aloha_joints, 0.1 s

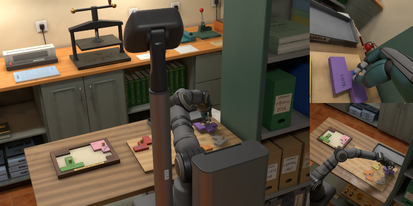R joints 10 63 -43 63 41 31 0, 581 -351 904, 0 0 -100, 64 -77 0, 5, tips 12 30 104, 18 44 105, 4 50 106. Torso joints 569. Base. Camera -908 513 1851, 83 -34 -44, -39 -92 -5
[0.166, 1.100, -0.744, 1.103, 0.715, 0.534, -0.005, 0.06, 0.012, 0.030, 0.104, 0.018, 0.044, 0.105, 0.004, 0.050, 0.106, 0.569, 0.000, 0.000, 0.000]

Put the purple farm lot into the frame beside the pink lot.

[0.168, 1.106, -0.740, 1.102, 0.717, 0.528, -0.005, 0.00, 0.012, 0.034, 0.103, 0.017, 0.045, 0.105, 0.004, 0.046, 0.104, 0.569, 0.000, 0.000, 0.000]
